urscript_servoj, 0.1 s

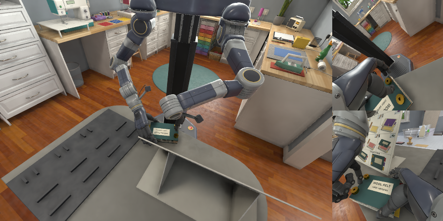R joints 92 33 -117 104 55 -34 24, 431 -70 25, 0 70 -72, 100 7 7, 96, tips 13 -15 121, 21 116 118, 2 93 125, -12 117 116, -28 114 95. L joints 4 73 -93 62 102 -106 -135, 394 31 49, -1 0 -100, 96 -26 -1, 35, tips 15 -22 124, 24 -72 125, 6 -72 125, -10 -40 66, -21 -39 59. Torso joints 520. Base. Camera 883 -4 597, -73 -5 -69, -14 99 7
servoj([1.6076, 0.5785, -2.0393, 1.8164, 0.9669, -0.5927, 0.4109]) # right
rq_move(0) # right
set_thumb([0.013, -0.015, 0.121]) # right
set_index([0.021, 0.116, 0.118]) # right
set_middle([0.002, 0.093, 0.125]) # right
set_ring([-0.012, 0.117, 0.116]) # right
set_little([-0.028, 0.114, 0.095]) # right
servoj([0.0755, 1.2686, -1.6255, 1.0824, 1.7796, -1.8519, -2.3489]) # left
rq_move(161) # left
set_thumb([0.015, -0.022, 0.124]) # left
set_index([0.024, -0.072, 0.125]) # left
set_middle([0.006, -0.072, 0.125]) # left
set_ring([-0.010, -0.040, 0.066]) # left
set_little([-0.021, -0.039, 0.059]) # left
set_torso([0.520])
set_base([0.000, 0.000, 0.0000])

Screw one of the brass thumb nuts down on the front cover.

servoj([1.6092, 0.5776, -2.0434, 1.8132, 0.9666, -0.5878, 0.4084]) # right
set_thumb([0.012, -0.013, 0.121]) # right
set_index([0.021, 0.116, 0.119]) # right
set_middle([0.002, 0.091, 0.125]) # right
set_little([-0.028, 0.114, 0.096]) # right
servoj([0.0881, 1.2979, -1.6485, 1.0969, 1.8295, -1.8334, -2.3172]) # left
rq_move(162) # left
set_index([0.024, -0.071, 0.125]) # left
set_ring([-0.010, -0.040, 0.065]) # left
set_little([-0.021, -0.039, 0.060]) # left
set_torso([0.522])
set_base([0.000, 0.000, -0.0003])
